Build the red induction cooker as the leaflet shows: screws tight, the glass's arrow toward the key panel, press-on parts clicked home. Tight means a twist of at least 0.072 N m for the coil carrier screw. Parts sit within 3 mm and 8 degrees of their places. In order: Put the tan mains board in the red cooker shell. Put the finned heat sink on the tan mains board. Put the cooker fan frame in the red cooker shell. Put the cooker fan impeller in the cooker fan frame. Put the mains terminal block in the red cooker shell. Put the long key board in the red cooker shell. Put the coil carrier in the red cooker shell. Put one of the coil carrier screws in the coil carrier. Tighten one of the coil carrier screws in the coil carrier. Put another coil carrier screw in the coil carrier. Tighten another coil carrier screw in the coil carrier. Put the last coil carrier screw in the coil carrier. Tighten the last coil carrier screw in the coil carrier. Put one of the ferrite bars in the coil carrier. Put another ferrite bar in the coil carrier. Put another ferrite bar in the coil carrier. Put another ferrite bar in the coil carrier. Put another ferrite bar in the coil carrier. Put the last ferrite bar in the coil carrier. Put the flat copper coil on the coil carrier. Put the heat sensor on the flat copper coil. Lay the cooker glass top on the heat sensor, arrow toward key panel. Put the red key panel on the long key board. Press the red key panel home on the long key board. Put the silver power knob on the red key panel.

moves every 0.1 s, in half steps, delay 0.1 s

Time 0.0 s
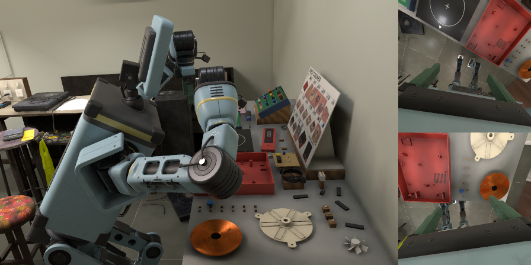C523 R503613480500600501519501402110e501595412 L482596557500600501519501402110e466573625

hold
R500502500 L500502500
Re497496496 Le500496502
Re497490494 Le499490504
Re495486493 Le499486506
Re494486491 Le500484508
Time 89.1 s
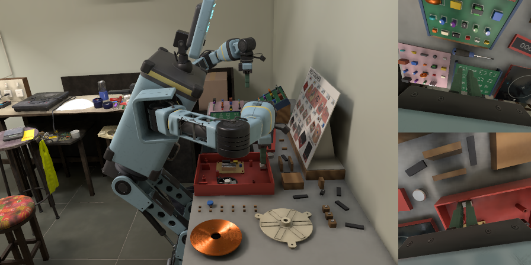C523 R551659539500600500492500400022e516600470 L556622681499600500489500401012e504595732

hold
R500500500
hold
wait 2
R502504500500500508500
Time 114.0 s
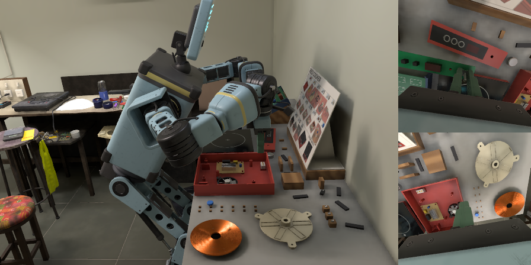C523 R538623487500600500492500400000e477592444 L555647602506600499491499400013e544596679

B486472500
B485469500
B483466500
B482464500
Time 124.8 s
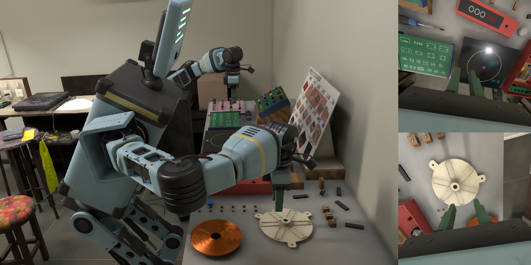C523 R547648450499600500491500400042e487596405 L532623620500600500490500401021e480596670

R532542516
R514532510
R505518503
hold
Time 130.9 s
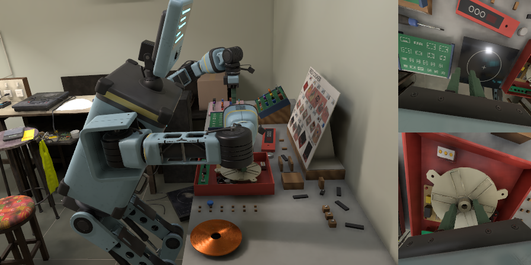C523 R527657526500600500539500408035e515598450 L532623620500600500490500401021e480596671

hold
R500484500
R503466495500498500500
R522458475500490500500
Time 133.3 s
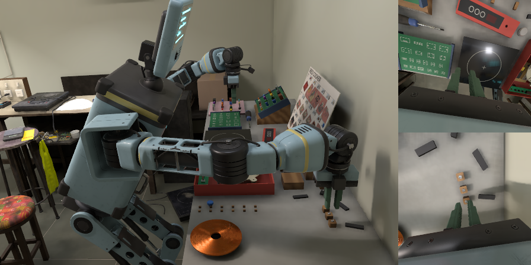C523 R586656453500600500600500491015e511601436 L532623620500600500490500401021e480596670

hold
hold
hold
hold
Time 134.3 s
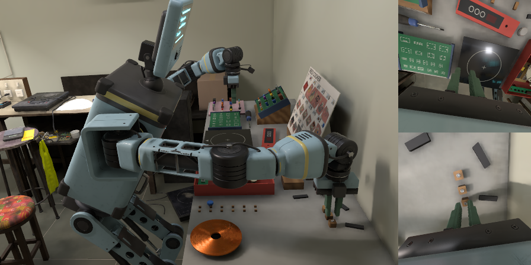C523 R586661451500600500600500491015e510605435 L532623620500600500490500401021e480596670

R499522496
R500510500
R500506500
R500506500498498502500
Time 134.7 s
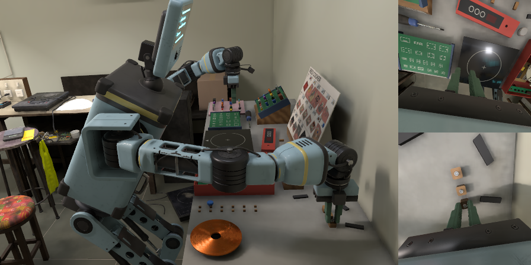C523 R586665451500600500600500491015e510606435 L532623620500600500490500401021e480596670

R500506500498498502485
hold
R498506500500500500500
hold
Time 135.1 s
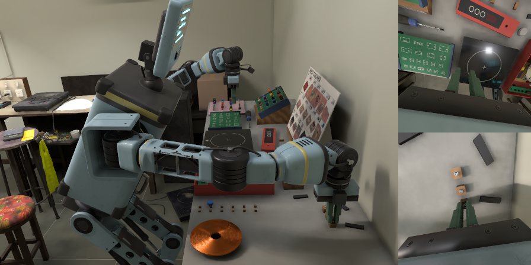C523 R586665450500600500600500491008e510606436 L532623620500600500490500401021e480596670

hold
hold
R498490500
R496470501500498502500e497478496
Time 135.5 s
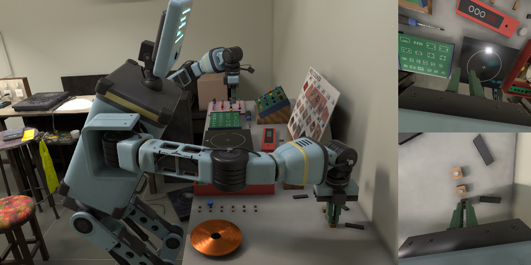C523 R586664451500600500600500492008e510606435 L532623620500600500490500401021e480596671

R488444511500490502500e496464489
R476430523500476500500
R461442538500458500500
R448458549502444502500
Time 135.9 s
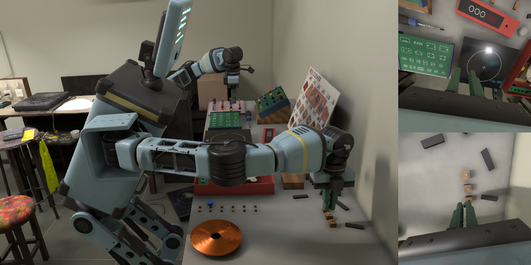C523 R581652455500600499600500509008e508599431 L532623620500600500490500401021e480596670

R442478556502436502500
R440488558500434502500e485488476
R438496559500434502500
R440498558502434502500
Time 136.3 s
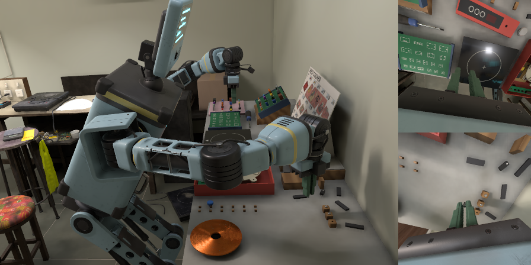C523 R568648467500600499584500554008e504597424 L532623620500600500490500401021e480596671

R440504558502434502500
R442502556500436502500
R440500556500436502500
R438498559500434502500e500498500
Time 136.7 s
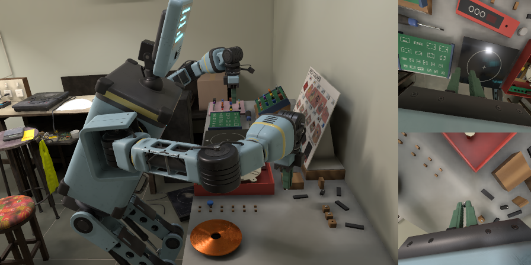C523 R555648479500600500548500588008e503598423 L532623620500600500490500401021e480596671

R440500558502434502500e503496504
R440500558502434502500e506496509
R440500556500436502500e509498515
R440500558500436500500e512498520
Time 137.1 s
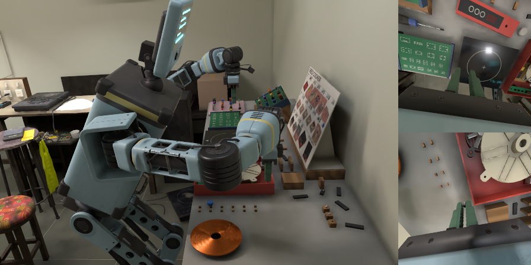C523 R542648492500600500501500600008e505597425 L532623620500600500490500401021e480596670

R440500558502434502500
R440498556502436502500
R440500556500436502500
R440500558500434500500
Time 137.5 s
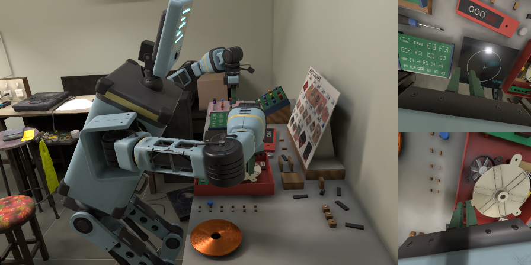C523 R529648504499600500454500589008e508598430 L532623620500600500490500401021e480596670

R440500558502434500500e517496537
R440500556502436502500
R440500556500436502500
R442504556500436500500
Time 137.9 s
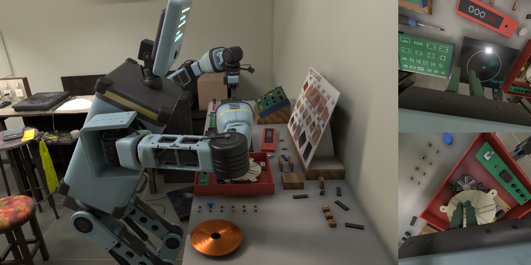C523 R516648516499600500418499557008e512597440 L532623620500600500490500401021e480596671

R443504554502438500500
R448508549502444502500
R464512533500462502500e511500535
R479516518500480500500e506502521
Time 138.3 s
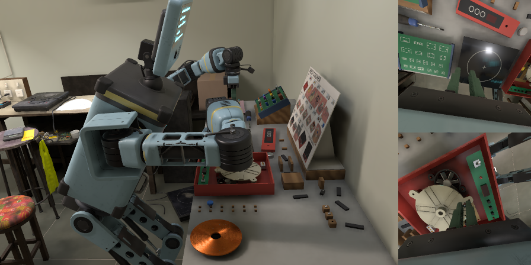C523 R506650526499600500402499521008e515598450 L532623620500600500490500401021e480596671

R491510508500490500500
R498504502
hold
hold
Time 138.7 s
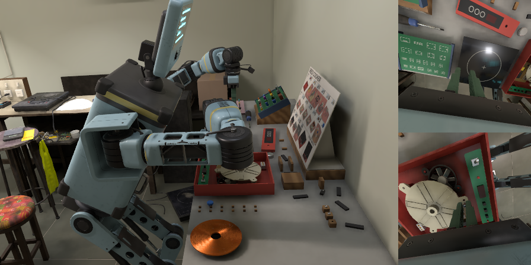C523 R505652528499600500401499516008e516599451 L532623620500600500490500401021e480596670

R502506498502502498500
R504512497
R504520497502500498500
R502526500
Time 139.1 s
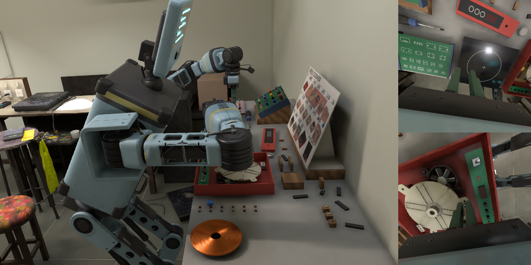C523 R505654527501600501401500517008e515601450 L532623620500600500490500401021e480596670

R500526500
R500522500
R500512500
hold
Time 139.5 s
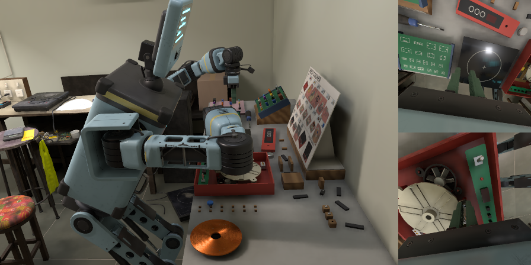C523 R505658527501600501401501517008e515603450 L532623620500600500490500401021e480596671

hold
R500506500500546500500
R500506500500590500500
R500506500500606500500e500500502
R500506500500608502500
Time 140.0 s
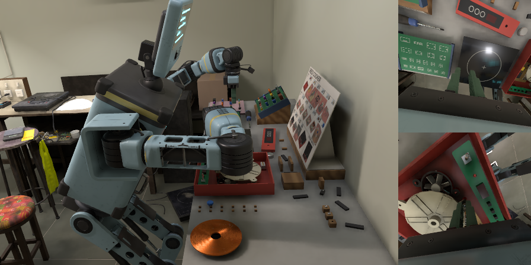C523 R505658527501600501417500555008e515603450 L532623620500600500490500401021e480596670

R500506500500610502500
R500506500500610502500
R500506500500610500500e501502504
R500506500500610500500
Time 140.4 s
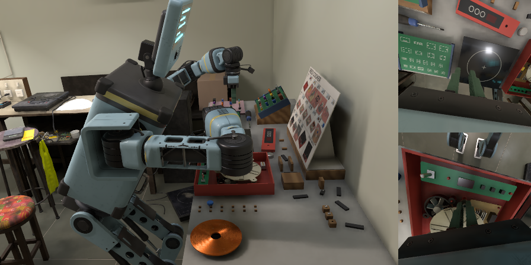C523 R505658527501600501482499598008e515604451 L532623620500600500490500401021e480596671

R500506500500610502500
R500506500500610502500
R500506500500612502500e500502500
R502506500500612500500
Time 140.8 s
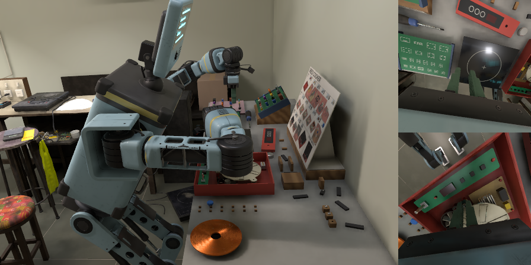C523 R505658528501600501559499581008e516604451 L532623620500600500490500401021e480596670

R502506500500610500500
R502506500500610502500
R502506500500610502500e500506498
R502506500500610500500
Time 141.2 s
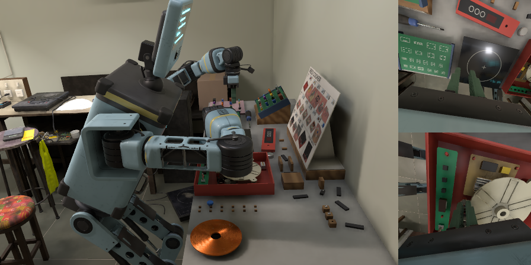C523 R505658528501600501599499513008e515605451 L532623620500600500490500401021e480596670

R502506500500610500500
R502506500500610500500
R502508500500610500500e500506500
R502508500502610500500e500502498
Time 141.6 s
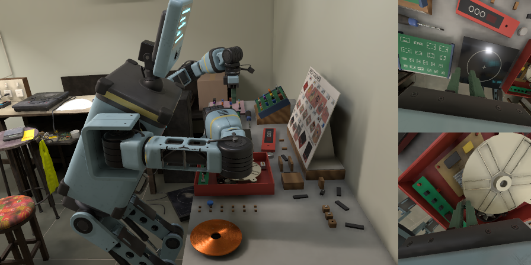C523 R505658528501600500578499438008e515606451 L532623620500600500490500401021e480596670

R502508500502610500500e499504496
R502506500502612502500e498508500
R502506498500612502500
R502506498500612502500
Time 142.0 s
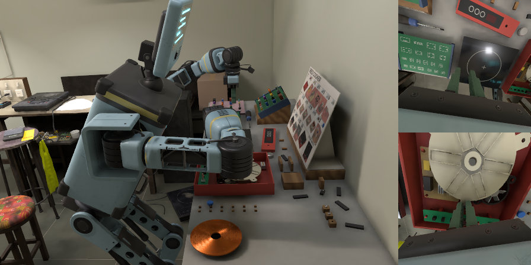C523 R505658527501600501509501400008e515607451 L532623620500600500490500401021e480596670

R500506498500610500500
R500506498500610500500e500506498
R500506498500610500500
R500506498500602500500
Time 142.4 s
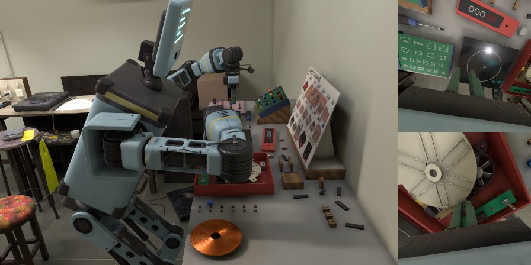C523 R505658527501600501434501425008e515608451 L532623620500600500490500401021e480596671

R500506500500566500500
hold
R500506500500506500500
hold
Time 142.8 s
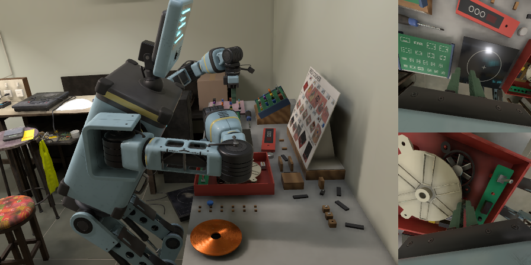C523 R505658527501600501410501455008e515609451 L532623620500600500490500401021e480596670

hold
R500506500500500500514
R500506500500500500506
hold
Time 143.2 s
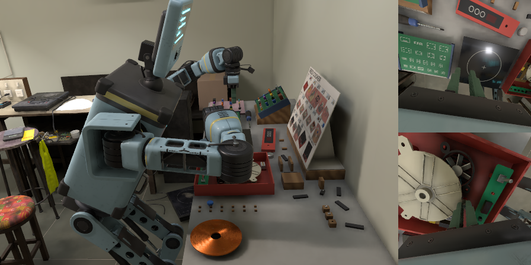C523 R505658527501600501410501456016e515609451 L532623620500600500490500401021e480596670

hold
R502502500500492500500
R502502500500454500500
R500502500500412500500e500494500
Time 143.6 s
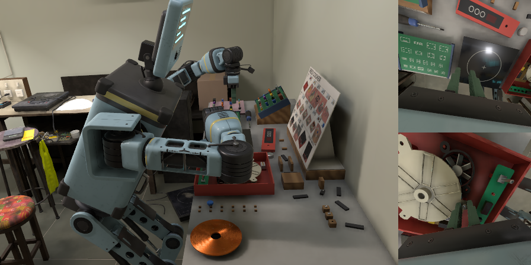C523 R505659527501600501413501450014e515609451 L532623620500600500490500401021e480596670

R500502500500392500500
R500502498500388500500
R502502498500388498500e500490500
R502500500500388498500
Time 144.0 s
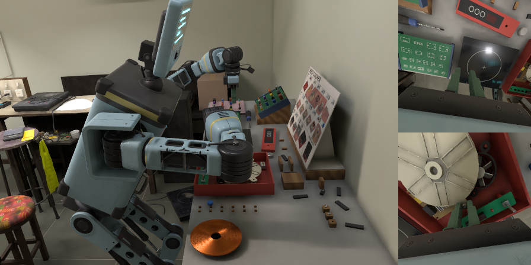C523 R505659527500600501474501403014e515608450 L532623620500600500490500401021e480596670

R502502500498388500500
R500500500498388500500
R500500500500388500500
R500500500500388500500e500492500
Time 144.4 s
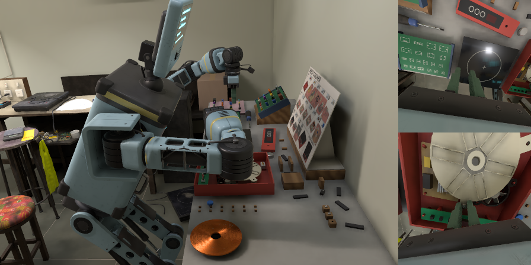C523 R505659527501600500553500415014e515607450 L532623620500600500490500401021e480596670

R500500500500388498500
R500500502500388498500
R500500500500388500500
R500500500500388500500e500492500
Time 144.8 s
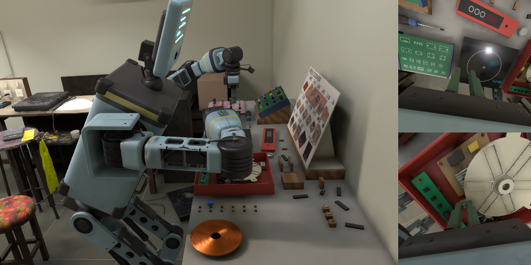C523 R505659527501600501598499482014e515606450 L532623620500600500490500401021e480596671

R500500500500388500500
R500500500500390498500
R500500500500388498500
R500500500498388500500
